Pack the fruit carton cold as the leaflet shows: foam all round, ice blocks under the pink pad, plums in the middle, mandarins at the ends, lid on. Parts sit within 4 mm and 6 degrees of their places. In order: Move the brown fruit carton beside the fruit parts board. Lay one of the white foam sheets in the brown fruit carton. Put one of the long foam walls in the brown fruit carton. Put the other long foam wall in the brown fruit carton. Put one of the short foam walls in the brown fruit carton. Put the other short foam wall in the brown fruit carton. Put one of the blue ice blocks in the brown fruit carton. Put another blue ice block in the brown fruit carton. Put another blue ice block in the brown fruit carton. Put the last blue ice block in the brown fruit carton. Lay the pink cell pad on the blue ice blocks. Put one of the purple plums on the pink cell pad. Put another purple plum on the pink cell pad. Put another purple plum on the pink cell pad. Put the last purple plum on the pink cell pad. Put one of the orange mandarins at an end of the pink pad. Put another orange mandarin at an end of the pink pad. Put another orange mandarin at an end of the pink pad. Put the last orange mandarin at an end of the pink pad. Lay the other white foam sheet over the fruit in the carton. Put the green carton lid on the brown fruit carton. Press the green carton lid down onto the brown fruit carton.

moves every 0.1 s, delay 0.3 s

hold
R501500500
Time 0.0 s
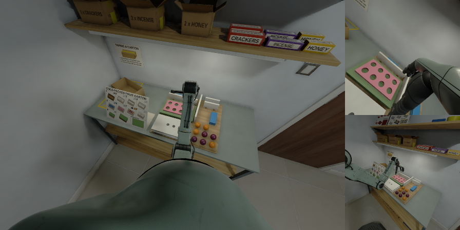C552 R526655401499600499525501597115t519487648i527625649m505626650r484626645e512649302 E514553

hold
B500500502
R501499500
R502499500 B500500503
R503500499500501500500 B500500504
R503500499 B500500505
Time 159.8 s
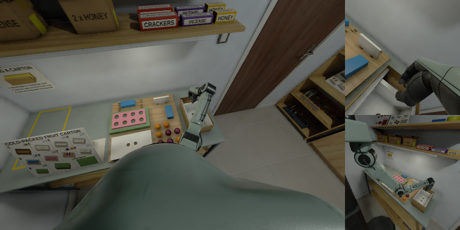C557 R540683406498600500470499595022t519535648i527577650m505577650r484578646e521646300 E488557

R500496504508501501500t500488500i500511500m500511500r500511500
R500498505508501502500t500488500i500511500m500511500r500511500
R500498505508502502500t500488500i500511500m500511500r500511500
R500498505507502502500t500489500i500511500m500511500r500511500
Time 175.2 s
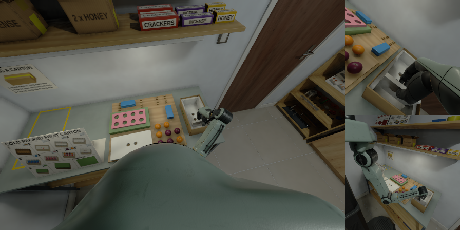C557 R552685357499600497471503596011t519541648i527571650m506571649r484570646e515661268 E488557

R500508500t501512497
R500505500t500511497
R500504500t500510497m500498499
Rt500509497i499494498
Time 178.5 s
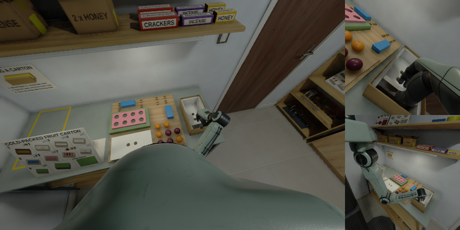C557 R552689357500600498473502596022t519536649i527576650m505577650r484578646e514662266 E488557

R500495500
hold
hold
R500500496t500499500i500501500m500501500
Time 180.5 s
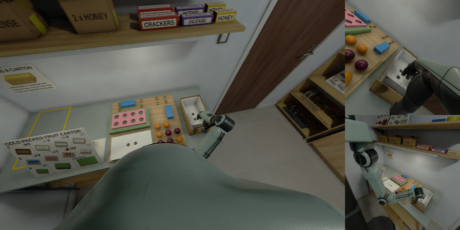C557 R553683348500600499477501597095t519499649i528614650m505613650r484614646e512663262 E488557

R500525501
R500527501
R500526501
R500525500
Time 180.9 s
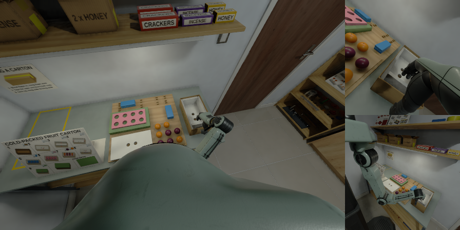C557 R553688348499600499477501597096t519498649i528614650m505614650r484615646e510664260 E488557

R500523500
R500518500
R499513499
R499509499
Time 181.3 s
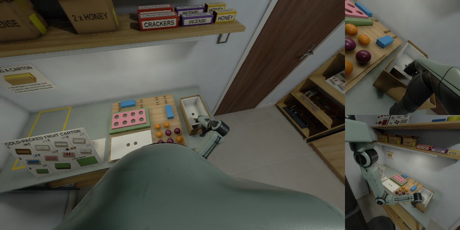C557 R553699348499600499476501597096t519498649i528614650m505614650r484615646e508664258 E488557

R500507499
R500504500
hold
R500500500
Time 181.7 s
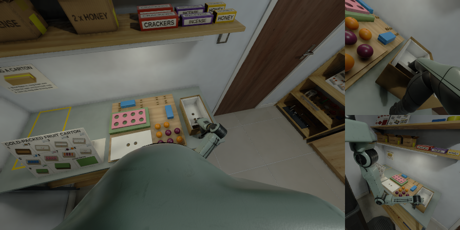C557 R553706348499600499477501597096t519498649i528614650m505614650r484615646e507664257 E488557

hold
Ri500499500m500499500r500499500
Rt501503500i500496500m500495500r500495500
Rt501507500i500492500m500492500r500492500
Rt500510500i500490500m500490500r500490500
Rt500510500i500489500m500489500r500489500
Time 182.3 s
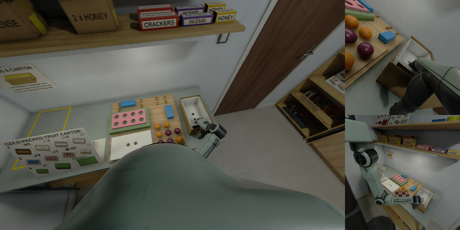C557 R553707348500600499477501597096t519498649i528614650m505614650r484615646e507664256 E488557

Rt500510500i500489500m500489500r500489500
Rt500509500i500489500m500489500r500489500
Rt500509500i500489500m500489500r500489500
Rt500509500i500489500m500489500r500489500
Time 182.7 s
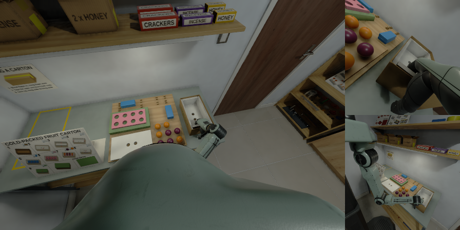C557 R553707348500600499477501597076t519508649i528603650m505603650r484603646e507664256 E488557

Rt500509500i500489500m500489500r500489500
Rt500510500i500489500m500489500r500489500
Rt500510500i500489500m500489500r500489500
Rt500511500i500494500m500494500r500494500
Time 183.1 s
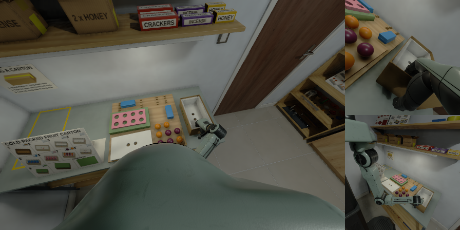C557 R553707348500600499477501597051t520519649i527589650m505589650r484589646e507664256 E488557

Rt500511500i500495500m500495500r500495500
Rt501509498i500493499m500496499
Rt500501500i500498500m500498500
Rt500508498i500496499m500498499r500497500
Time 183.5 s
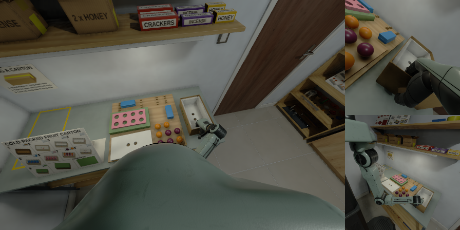C557 R553707348500600499477501597026t520531649i527576650m505576650r484576646e507664256 E488557

Rt499503500i500501500m500500499r500499500
Rm500500499
Rr500501500
Rt500503500m500499501r500501499
Rt500501500i500502500m500502501r500502499
Rt500497500i500505500m500506501r500506500
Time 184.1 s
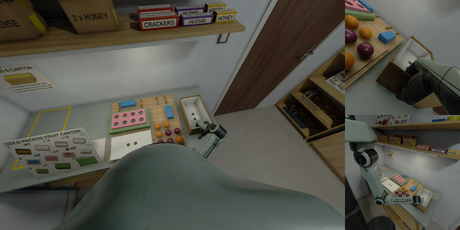C557 R553707348500600499477501597017t519538649i528574650m505574649r484574646e507664256 E488557

Rt500492499i500508500m500510500r500509500
Rt500487499i500510500m500511500r500510500
Ri500509500r500509500
Rt500494500
hold
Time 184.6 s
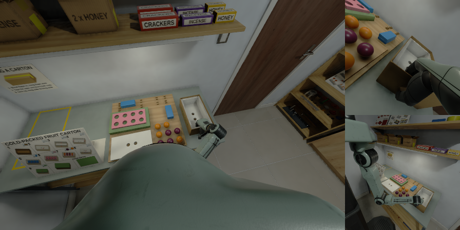C557 R553707348500600499477501597028t519533649i528580650m505581650r484581645e507664256 E488557

hold
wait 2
R500495500
R500489499
R500481499
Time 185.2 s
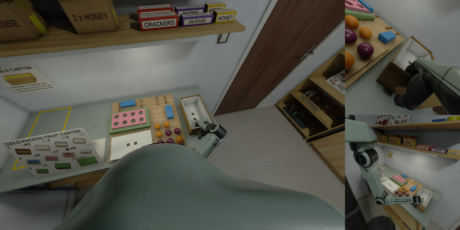C557 R553707348500600499477501597043t519525648i528587650m505587650r484588645e507664256 E488557

R500475500
R500468500
R500462500
R500457500
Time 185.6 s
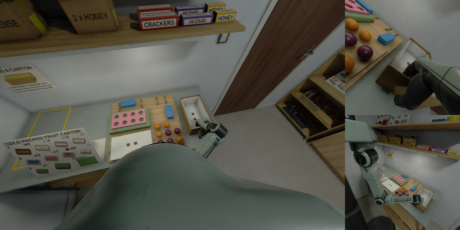C557 R553702348500600499477501597043t519525649i528587650m505587650r484588645e507664257 E488557

R499457501499502501500
R492464506499507501500
R485473512500512501500
R479485515500515500500
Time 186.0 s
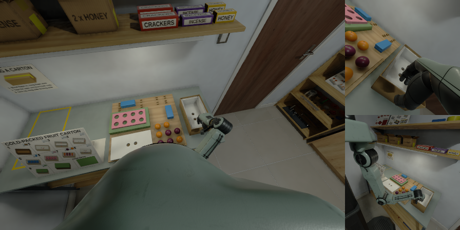C557 R553686347500600499477501597043t519525649i528587650m505587650r484588645e510664260 E488557

R477494517500516500500
R478498518500517500500
R479499518501517500500
R479499517501517500500
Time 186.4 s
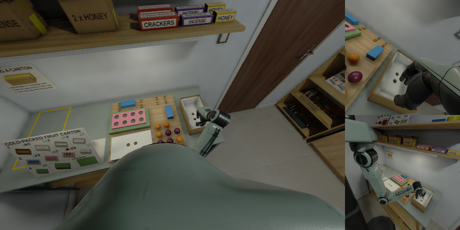C557 R547674352499600499493501600043t519525649i528587650m505587650r484588645e510663263 E488557

R478498516500517500500
R478498517500517500500
R478499518500517500500
R478499517500517500500
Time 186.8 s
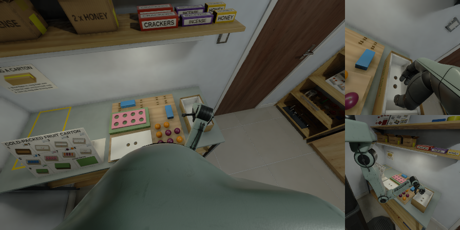C557 R537673359499600499519501598043t519525649i528587650m505587650r484588645e505664264 E488557

R478499516501517500500
R478500517501517500500
R479502517500516500500
R478504517500516500500
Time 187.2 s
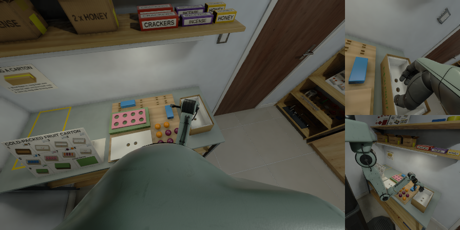C557 R528673367498600499545502589043t519525649i528587650m505587650r484588645e502663268 E488557

R478507517500516500500
R478511516500515500500
R479513516500515500500
R480514516500515500500
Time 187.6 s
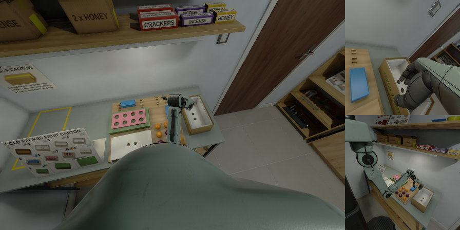C557 R518673374498600500566501575043t519525649i528587650m505587650r484588645e498661275 E488557

R480515517500515500500
R480516516500515500500
R479516516500514500500
R479515516501514500500
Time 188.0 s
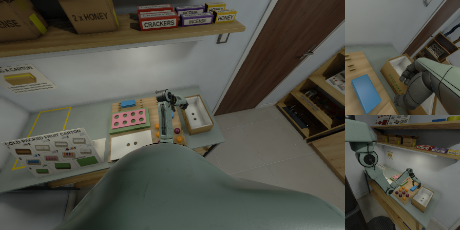C557 R509679381499600500582501557043t519525649i528587650m505587650r484588645e493658283 E488557

R480513515501513500500
R484511512500511500500
R487509510500509500500
R490506507500506500500
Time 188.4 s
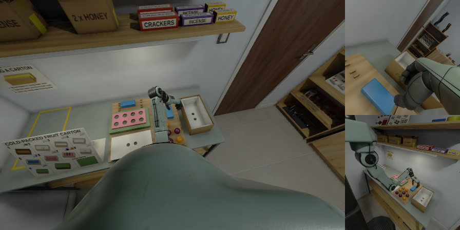C557 R500686389499600501593501537043t519525649i528587650m505587650r484588645e488654293 E488557

R493504504500504501500
R497502502
hold
R501500500500500500500
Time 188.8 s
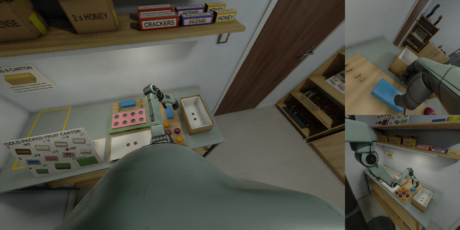C557 R494690393499600501597500523043t519525649i528587650m505587650r484588645e484649300 E488557

hold
hold
Rt500496501i500506501m500503500r500499500
Rt500485502i501518502m500512501r500486494
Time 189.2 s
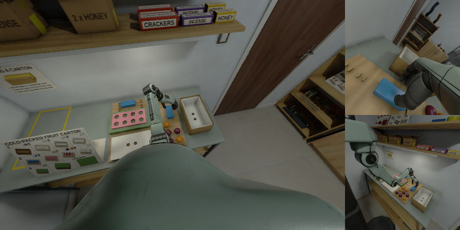C557 R493691394499600501598501521043t519525649i528587650m505587650r484588645e483648301 E488557

Rt500472501i502526501m502526501r501465472
Rt500468498i503530498m503532500r502462448
Rt500476497m503526498r500478449
Ri501511497r500496466
Ri500503499r502499488
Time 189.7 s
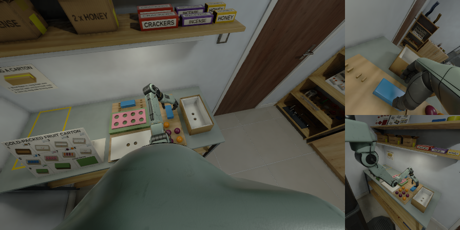C557 R493691394499600501598501521072t519510651i529605652m506599652r486571636e483648301 E488557

Rm500502500r501500493
Rt501502501i500499500m500498500
R499504499t500505501i500495500m500494500
R499510499t500508501i500492500m500491500r500500499
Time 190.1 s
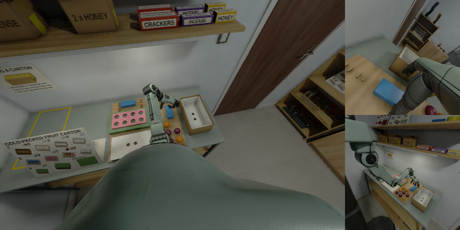C557 R493691394499600501598501521115t519487647i530622650m508625650r486549584e483648301 E488557

R500517499500500499500t500511501i501494499m500489500
R501522500t500510501m500489500
R500523499501500499500i500495498m500489500
R500521499501500499500t500504499i500493499m500489500
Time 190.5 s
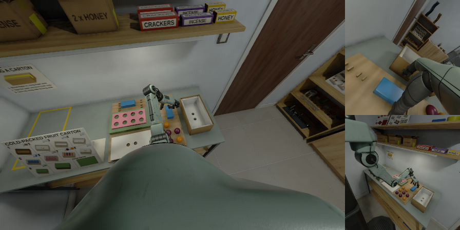C557 R493693393499600501598501521108t519491648i530616652m508620650r486549580e483648300 E488557

R500517500501500499500t500503498i500491500m500495500
R500512500t500506499i500496500m500496500
R500506500i500499500m500499500
Rt500507501i500494500m500494500r500500499
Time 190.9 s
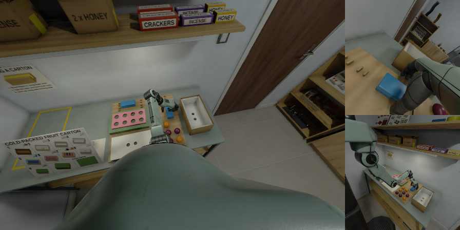C557 R493703393501600501598499521086t519502650i531608650m508606650r487549580e483649299 E488557

Rt500501500i500498500m500499500r500499500
Rt500502500r500499500
Rt500507499i500497500m500497499r500500499
Rt500501500m500496500r500501500
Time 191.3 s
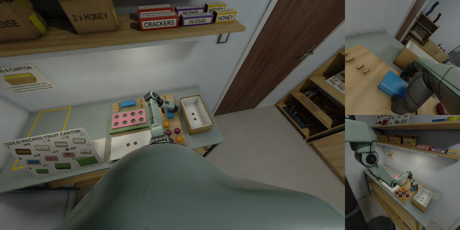C557 R493706393501600502598499521075t519508649i531603650m508602650r487549580e483649299 E488557

Rt500502500i500495500m500495500
Rt500503500i500495500m500496501r500500501
Rt500506500i500495500m500495500
Rt500504500i500495500m500495500
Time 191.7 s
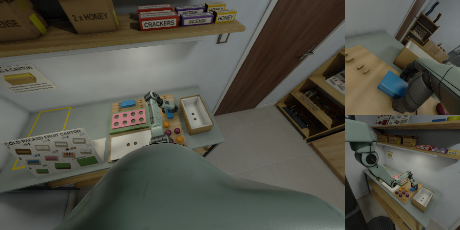C557 R493706393501600502598499521065t520513649i531598650m508598649r487548579e483649299 E488557

Rt500504500
Rt500504500
Rt500504500
Rt500506499i500496499m500497499r500500499
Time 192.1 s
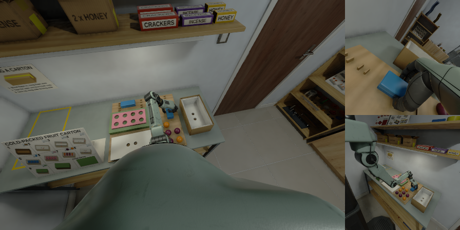C557 R493706393501600502598499521057t519517649i531592650m508593650r487548580e483649299 E488557

Rt501515498i499492499m500492498r500500496
Rt501521496i499489498m500489497
Rt501518497i499491499m499491498r500500496
Rt501516498r500500497
Rt501513499i500493500m500493499r500500497
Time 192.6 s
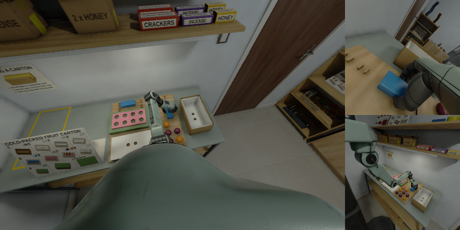C557 R493706393501600502598499521051t519519649i531590650m508590649r487549577e483649299 E488557

Rt501511499i500494499m500494499r500500497
Rt501509499i500495499m500495499r500501497
R500499500t500506499i500497499m500497499r500501497
R500495500t500504500r500501498
